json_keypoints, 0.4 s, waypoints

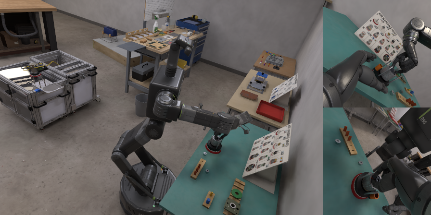R 395 3 930, -12 5 -99, -95 -29 10, 6, tips 15 31 124, 16 60 125, 7 44 71, -10 41 63, -22 40 57. L 362 112 903, 19 -98 -9, -98 -19 0, 96, tips 15 12 123, 21 -106 124, 4 -106 125, -13 -107 122, -28 -104 102. Base. Camera 105 -1127 1840, -9 82 -56, 97 21 14
{"right": {"points": [409.5, -3.5, 1048.7, 408.0, 6.5, 928.4, 382.9, -1.2, 931.0], "thumb": [15.0, 30.9, 123.7], "index": [15.8, 60.4, 125.4], "middle": [6.6, 44.3, 71.0], "ring": [-9.6, 40.5, 63.3], "little": [-21.9, 39.7, 56.8]}, "left": {"points": [338.9, 229.6, 913.6, 305.0, 101.2, 903.1, 418.8, 123.5, 903.4], "thumb": [15.1, 12.0, 123.1], "index": [21.1, -105.7, 124.2], "middle": [4.0, -106.2, 125.3], "ring": [-12.5, -106.9, 121.5], "little": [-28.1, -104.4, 102.2]}, "base": [0.0, 0.0, 0.000]}

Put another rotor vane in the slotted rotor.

{"right": {"points": [410.3, -4.0, 1052.6, 409.4, 7.0, 932.2, 381.4, -1.7, 935.2], "thumb": [13.9, 27.8, 125.7], "index": [15.7, 60.2, 125.4], "middle": [6.6, 43.9, 74.6], "ring": [-9.6, 40.5, 65.2], "little": [-21.5, 39.7, 58.3]}, "left": {"points": [338.9, 229.4, 914.3, 304.9, 100.9, 903.7, 418.8, 123.2, 904.0]}, "base": [0.1, 0.0, 0.000]}
